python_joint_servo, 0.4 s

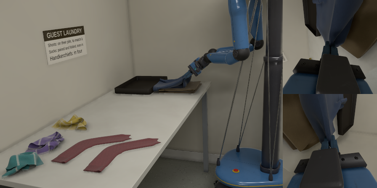R joints -18 -13 98 -9 -34 -79, 510 -95 115, 77 16 -62, 60 13 79, 10. L joints -32 -15 101 -44 -53 -29, 465 118 116, 76 17 -62, -61 -13 -78, 8. Torso joints 833. Base. Camera -436 2076 601, 53 -80 -27, -84 -53 -8
right.servo_j([-0.318, -0.218, 1.712, -0.159, -0.598, -1.374])
right.gripper.move(0.010)
left.servo_j([-0.562, -0.270, 1.761, -0.761, -0.918, -0.502])
left.gripper.move(0.008)
torso.move(0.833)
base.move(0.000, 0.000, 0.000)

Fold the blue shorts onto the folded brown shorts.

right.servo_j([-0.336, -0.276, 1.616, -0.283, -0.394, -1.238])
right.gripper.move(0.006)
left.servo_j([-0.669, -0.300, 1.639, -0.975, -0.878, -0.217])
left.gripper.move(0.006)
